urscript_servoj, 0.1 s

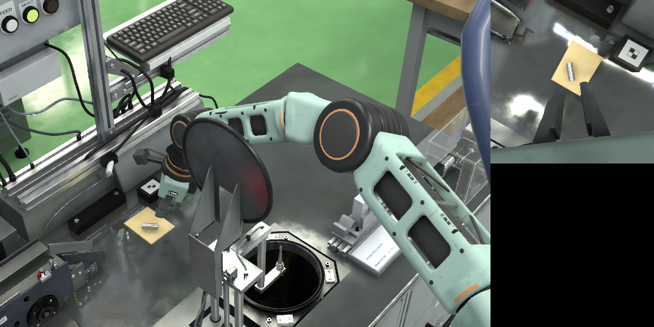R joints 26 76 32 54 -18 42 -47, 803 -104 50, 29 24 -93, 63 -78 0, 22. Torso joints 255. Camera -4 547 1105, 49 -56 -67, -75 -66 0
servoj([0.4565, 1.3333, 0.5607, 0.9379, -0.3222, 0.7277, -0.8269])
rq_move(186)
set_torso([0.255])

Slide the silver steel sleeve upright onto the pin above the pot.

servoj([0.4268, 1.3796, 0.5517, 0.8787, -0.3219, 0.7285, -0.8155])
